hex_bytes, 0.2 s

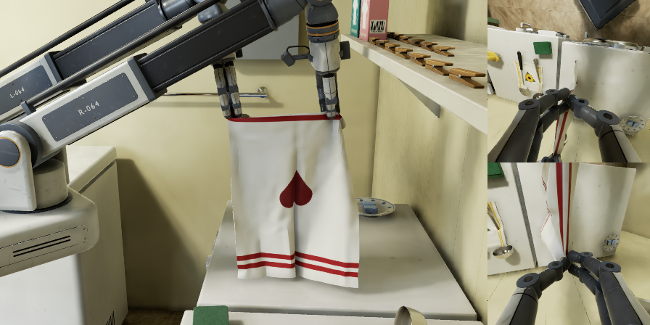R 172 199 1039, 16 96 22, 4 -23 97, 0, tips 0 -6 146, 12 7 146, -12 5 148. L -25 204 1070, 18 96 -23, 1 23 97, 0, tips 0 5 146, 12 -6 147, -12 -5 148. Camera 575, 0 28 96, 100 1 0

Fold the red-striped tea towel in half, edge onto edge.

83992A93C7FC8767F0FFF80080080080080080080080080081B9728B179D89476CFFF800800800800800800800800800
